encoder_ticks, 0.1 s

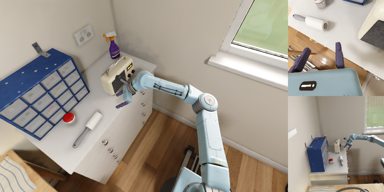R joints 72 88 102 89 129 -59 -10, 661 -216 940, 65 51 -57, 61 -79 -1, 71. Torso joints 451. Base. Camera 266 120 1607, 32 -50 -81, -85 -53 -2
2863,3053,3207,3059,3519,1374,1933,71,451,0,0,2048

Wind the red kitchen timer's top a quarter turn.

2856,3051,3204,3056,3515,1379,1936,71,451,0,0,2048
